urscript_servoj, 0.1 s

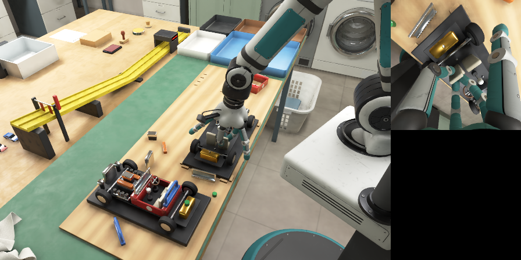R joints -30 9 139 -5 25 103, 391 179 85, 13 3 -99, 36 -93 2, 15, tips 0 -17 146, 100 -33 140, 9 12 146, -9 12 145, -90 -29 145. Torso joints 687. Base. Camera -86 715 730, 57 -50 -65, -66 -75 0
servoj([-0.5174, 0.1603, 2.4202, -0.0845, 0.4329, 1.7955])
rq_move(230)
set_thumb([0.000, -0.017, 0.146])
set_index([0.100, -0.033, 0.140])
set_middle([0.009, 0.012, 0.146])
set_ring([-0.009, 0.012, 0.145])
set_little([-0.090, -0.029, 0.145])
set_torso([0.687])
set_base([0.000, 0.000, 0.0000])

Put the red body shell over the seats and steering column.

servoj([-0.5162, 0.1309, 2.4172, -0.0782, 0.4649, 1.7874])
rq_move(217)
set_thumb([0.000, -0.021, 0.146])
set_index([0.106, -0.034, 0.136])
set_middle([0.013, 0.018, 0.146])
set_ring([-0.013, 0.017, 0.146])
set_little([-0.101, -0.032, 0.139])
set_base([0.000, 0.000, -0.0001])
